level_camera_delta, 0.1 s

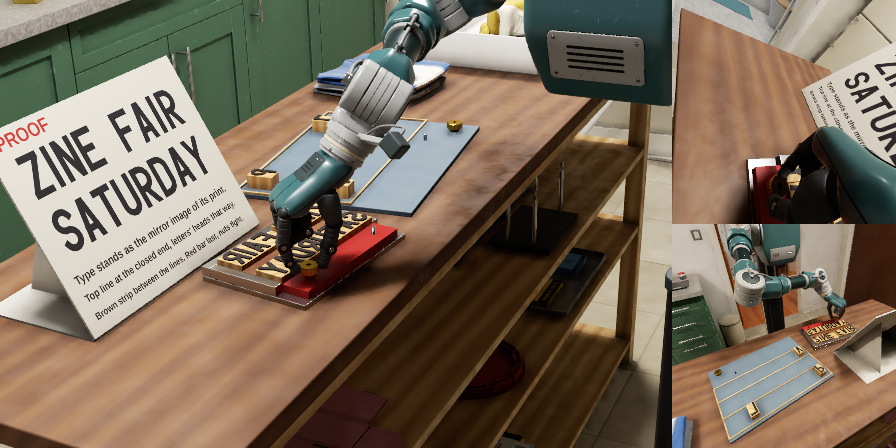R -63 621 1253, 0 100 0, -94 0 -35, 10, tips 15 29 124, 15 64 125, 6 45 62, -10 42 56, -22 42 51. Base. Camera 664, -2 41 91, 100 5 0

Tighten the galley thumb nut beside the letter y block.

R500497500500500500490t500501500i500500501m500500500r500500500l500500500 B500500500
